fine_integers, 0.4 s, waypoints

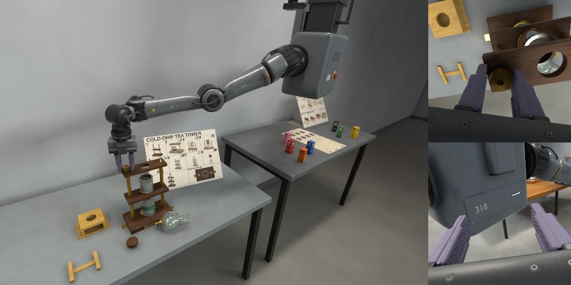R 227 -136 625, -71 70 10, 70 71 4, 81. L 360 811 292, 0 0 -100, -57 -82 0, 34. Base. Camera -353 1162 757, 57 -70 -42, -76 -65 5
22702,-13582,62481,-5420,-14041,-6565,8101,35983,81146,29236,29933,-9416,-47,3431,0,0,0

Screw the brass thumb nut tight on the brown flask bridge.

22727,-13633,62417,-5423,-14044,-6563,8101,35910,81173,29297,30963,-5214,-119,31,8,4,0
